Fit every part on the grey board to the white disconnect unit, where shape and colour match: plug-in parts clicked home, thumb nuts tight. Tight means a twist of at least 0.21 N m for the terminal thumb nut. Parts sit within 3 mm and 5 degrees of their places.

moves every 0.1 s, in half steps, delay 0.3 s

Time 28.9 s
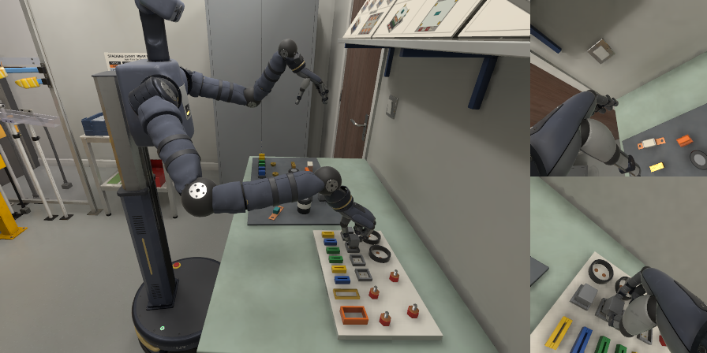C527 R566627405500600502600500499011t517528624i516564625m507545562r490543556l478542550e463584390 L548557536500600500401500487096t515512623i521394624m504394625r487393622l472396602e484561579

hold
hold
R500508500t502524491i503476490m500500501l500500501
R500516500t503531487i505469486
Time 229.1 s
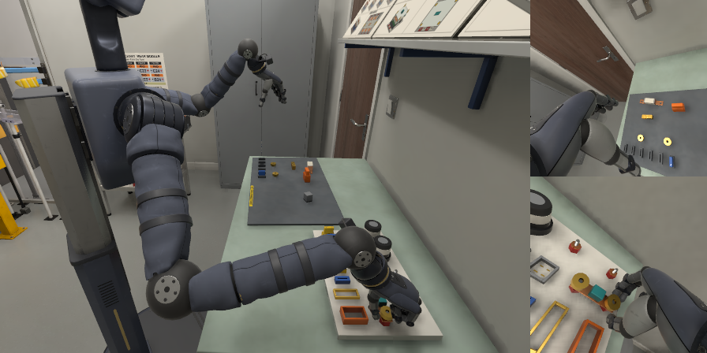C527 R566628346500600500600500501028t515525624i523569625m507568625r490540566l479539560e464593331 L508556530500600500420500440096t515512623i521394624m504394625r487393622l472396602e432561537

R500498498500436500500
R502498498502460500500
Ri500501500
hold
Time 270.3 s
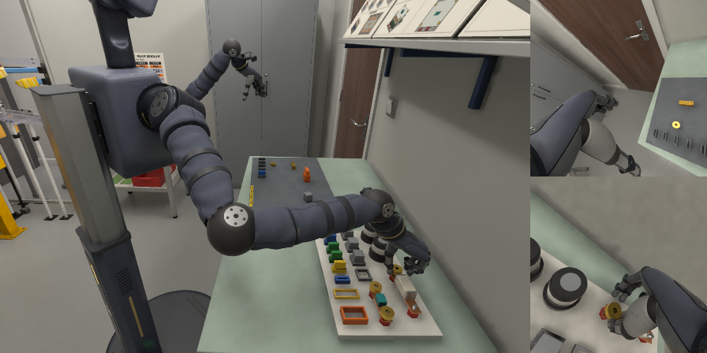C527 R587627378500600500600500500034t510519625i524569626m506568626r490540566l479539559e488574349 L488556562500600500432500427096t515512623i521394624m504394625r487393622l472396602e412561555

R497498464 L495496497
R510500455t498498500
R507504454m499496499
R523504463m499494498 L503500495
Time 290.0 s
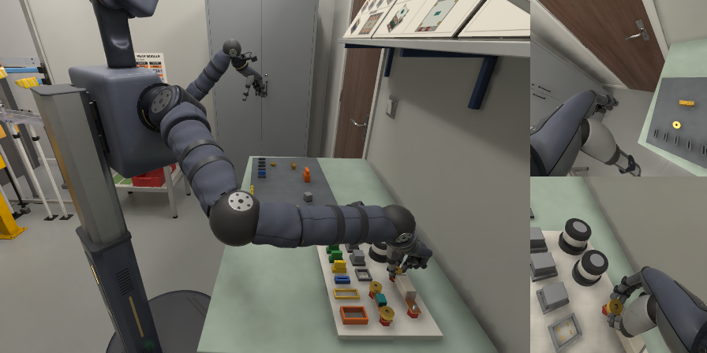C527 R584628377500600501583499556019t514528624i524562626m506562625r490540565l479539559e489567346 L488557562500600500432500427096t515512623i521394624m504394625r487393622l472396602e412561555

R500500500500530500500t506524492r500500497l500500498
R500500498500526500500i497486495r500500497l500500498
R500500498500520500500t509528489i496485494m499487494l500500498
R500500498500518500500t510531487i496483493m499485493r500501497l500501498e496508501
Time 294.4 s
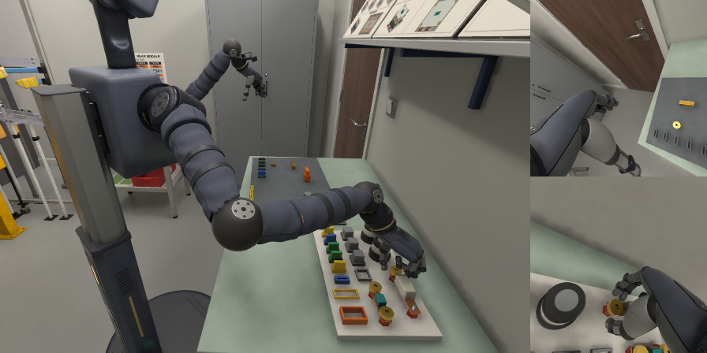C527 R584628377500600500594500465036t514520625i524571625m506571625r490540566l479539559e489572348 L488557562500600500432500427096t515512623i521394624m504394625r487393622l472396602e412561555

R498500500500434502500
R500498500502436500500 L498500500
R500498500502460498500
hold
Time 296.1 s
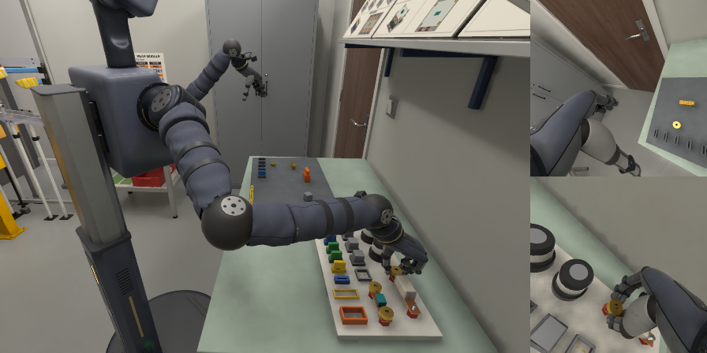C527 R584628377500600500600500508023t515525624i524563625m507564626r490540566l479539559e486569345 L488556562500600500432500427096t515512623i521394624m504394625r487393622l472396602e412561555

R500500498500522500500t502520493i498490496m499487495l501501497
R500498498500522500500t503523492i498488495m500487494r500500497l501501497
R500498498500522500500t505526490i498487495m500485493r500500497
R500498498500524500500t506529489i497486495m499483493l500500498
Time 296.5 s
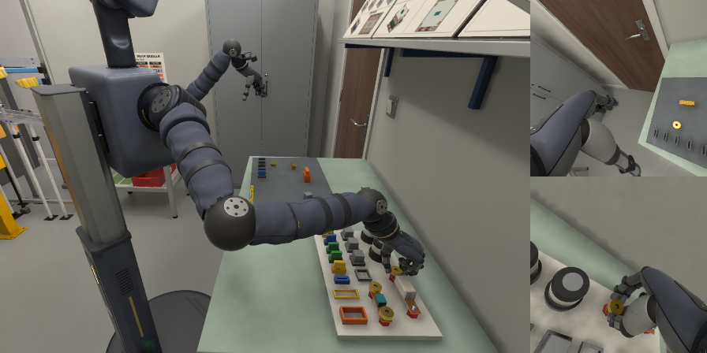C527 R584628377500600500599500486019t514528624i524562625m506563625r490540564l479539557e487570346 L488557562500600500432500427096t515512623i521394624m504394625r487393622l472396602e412561555

R500498498500522500500t507531488i497486495m499483492r500500497l500500498
R500498498500514500500l500500498
Rt510530487r500501497l500501498
hold
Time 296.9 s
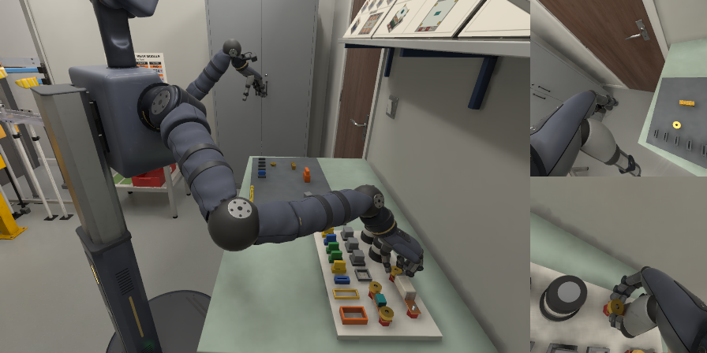C527 R584628377500600500596500472018t512529623i525561624m506563625r490540561l479540555e488571347 L488557562500600500432500427096t515512623i521394624m504394625r487393622l472396602e412561555

hold
Rt511530487i496485494m498482491r499501499l500501499
Re497514505
R499498496e494530511
R499498496t509523492i497489496m501487494r500501499e493534514
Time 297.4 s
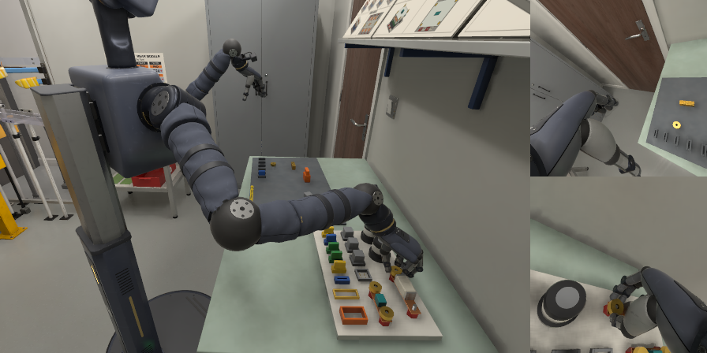C527 R584628377500600500594500466017t511529623i525561625m507563625r490541557l479541552e489572348 L488557562500600500432500427096t515512623i521394624m504394625r487393622l472396602e412561555

R499498496498496500500t503508498i499496499m501496498r501500500e494526511
R499498496498494500500t500499500i500501500m501501500e493516507
R500498498500492500500t500498500i500502500m500502500r500499501e495508503
R498494498500492500500t500497500i500503500m500503500
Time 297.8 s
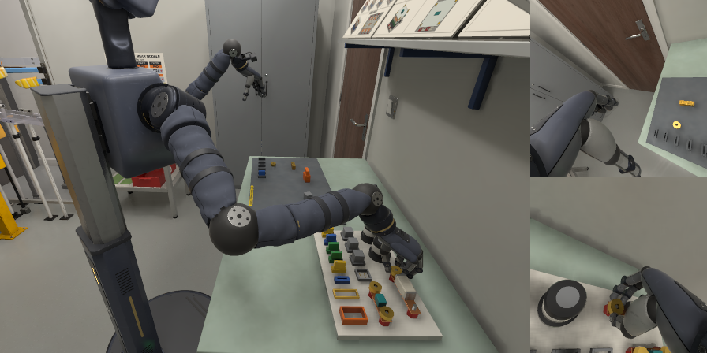C527 R584628377500600500594500466017t511529623i525561625m504562625r490542557l478542551e487577350 L488557562500600500432500427096t515512623i521394624m504394625r487393622l472396602e412561555

R496474503t500497500i500503500m500505500
R496452511500502500500t501492500i499511499m500510500r500500502l500499501
R488436533t502494501i498510500r500501504l501497503
R478432553500496502500t503496501i498507500m501506500r500500505l501498505
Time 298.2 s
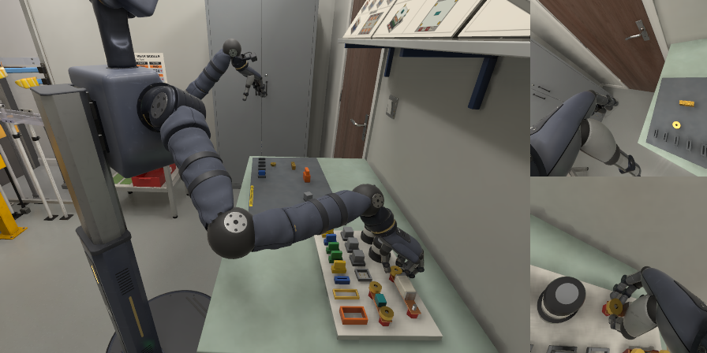C527 R584628377500600500596500472022t512526623i526564625m505564625r490541557l478542551e486579350 L488556562500600500432500427096t515512623i521394624m504394625r487393622l472396602e412561555

R468450576500488502500l500499503e512486498
R463476589500484500500l500500502e513490502
R461496593500480500500r500500502l500500502e513494506
R462504595500478500500e516494507
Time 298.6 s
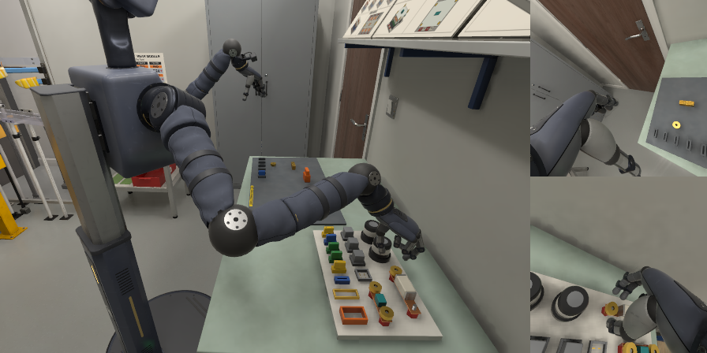C527 R581614385500600500596500474040t514520624i524574625m506574625r490541562l479539555e488576350 L488556562500600500432500427096t515512623i521394624m504394625r487393622l472396602e412561555

R460508596502478502500r500500502l500500502e520492510
R460508596502478502500r500500502l500500502e527490515
R462508595500478500500e534486518
R460508596500478500500r500499501e537484521
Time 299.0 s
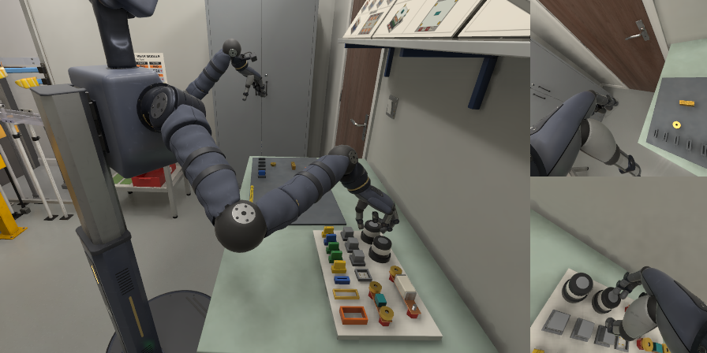C527 R573613403501600499599499486040t514519624i524574625m506574625r490541564l479539557e491574351 L488556562500600500432500427096t515512623i521394624m504394625r487393622l472396602e412561555

R460506596502480502500e540484527
R460508596502480502500e541494535
R462508595502478500500e537512544
R462506595502478500500e527534552
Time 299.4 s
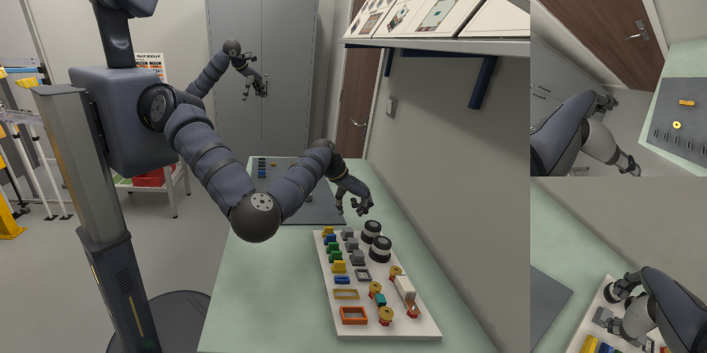C527 R563615427500600499600500505040t515520624i524574625m506574625r490540566l478539559e500570356 L488556562500600500432500427096t515512623i521394624m504394625r487393622l472396602e412561555

R462506595502478500500
R460508598500478500500
R460508598500478502500
R460508596502478502500
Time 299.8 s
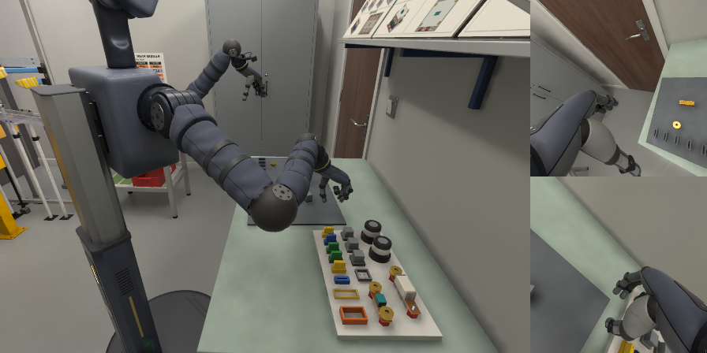C527 R556616445500600500598500518040t515520624i524574625m506574625r490540566l478539559e506574364 L488556562500600500432500427096t515512623i521394624m504394625r487393622l472396602e412561555

R460508596502478500500
R460508596500480500500
R460508596500480500500
R462508595502478500500
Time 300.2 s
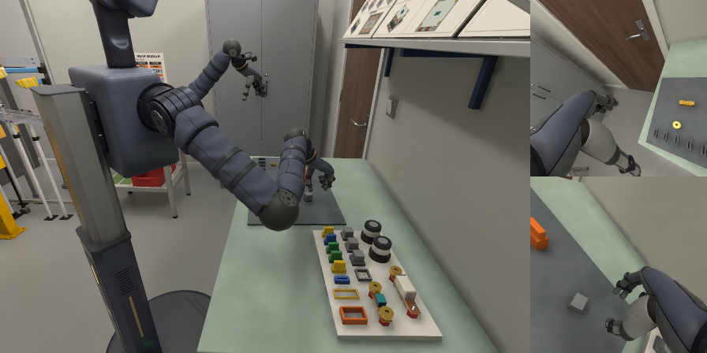C527 R547618467500600500594500535040t515520624i524574625m506575625r490540566l478539559e509586380 L488556562500600500432500427096t515512623i521394624m504394625r487393622l472396602e412561555

R461508593502478500500
R459506594500478500500
R460506596500480500500
R460508596502480500500
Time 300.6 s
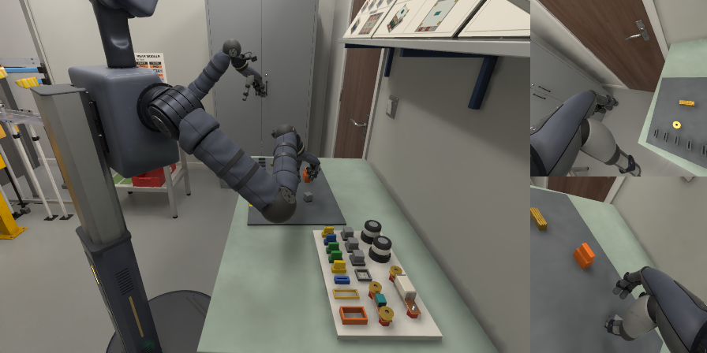C527 R538620488500600500587500549040t515520624i524574625m506575625r490540566l478539559e509593398 L488556562500600500432500427096t515512623i521394624m504394625r487393622l472396602e412561555

R460508596502478500500e494502575
R461506593502478500500e492496575
R461506593502480500500e486496576
R459508594502480500500
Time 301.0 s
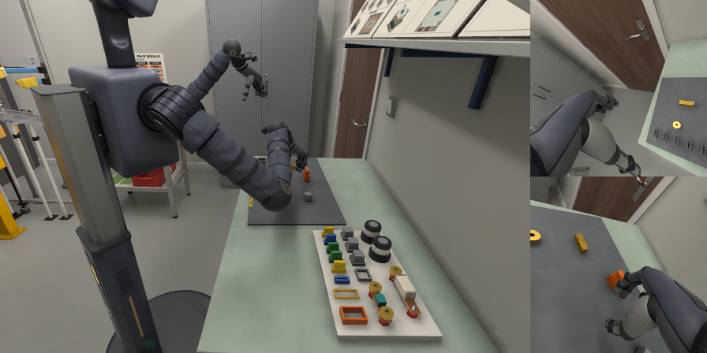C527 R529622509500600499578500563040t515520624i524574625m506575625r490540566l478539559e507597416 L488556562500600500432500427096t515512623i521394624m504394625r487393622l472396602e412561555

R460508596500478500500
R462508595500478500500
R461512591502480500500e483476571
R464516585502482500500e484474564
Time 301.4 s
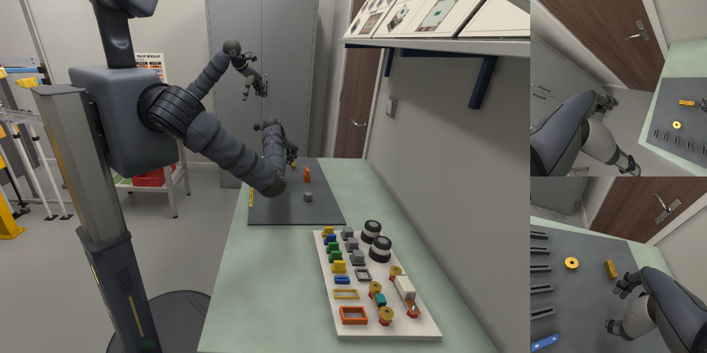C527 R521623530500600500567500575040t515520624i524574625m506575625r490540566l478539559e505596434 L488556562500600500432500427096t515512623i521394624m504394625r487393622l472396602e412561555

R474520564502486500500
R484522542502490502500
R491514518
hold
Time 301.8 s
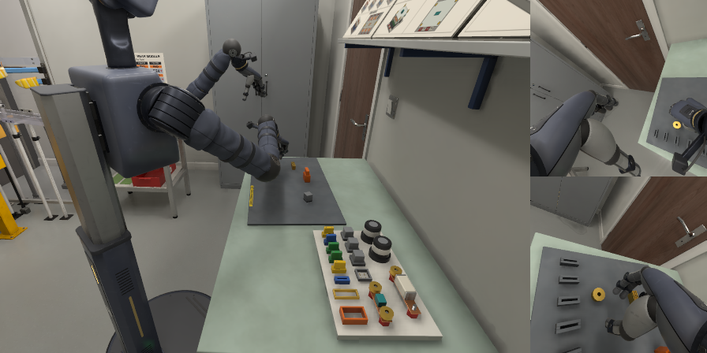C527 R512627552500600499553500585040t515520624i524574625m506575625r490540566l478539559e499590453 L488557562500600500432500427096t515512623i521394624m504394625r487393622l472396602e412561555

hold
hold
hold
hold
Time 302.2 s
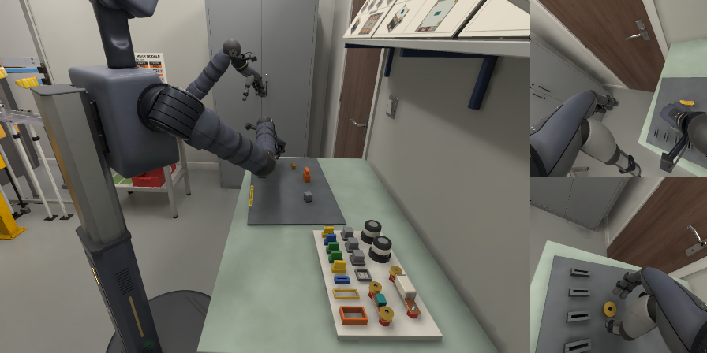C527 R510629556500600500550500587040t515520624i524574625m506575625r490540566l478539559e498590455 L488556562500600500432500427096t515512623i521394624m504394625r487393622l472396602e412561555

R500506500500504500500
R500510500500510500500
R500514502500514498500
R500516502500516498500
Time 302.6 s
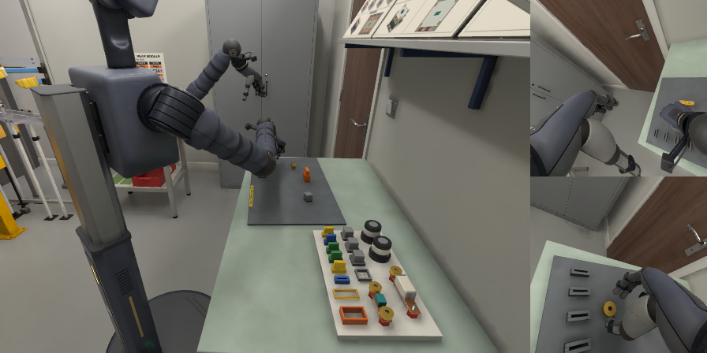C527 R510629556500600500551500586040t515520624i524574625m506575625r490540566l478539559e498590455 L488556562500600500432500427096t515512623i521394624m504394625r487393622l472396602e412561555

R500522500500512500500
R500524498
R500516498
R500504500
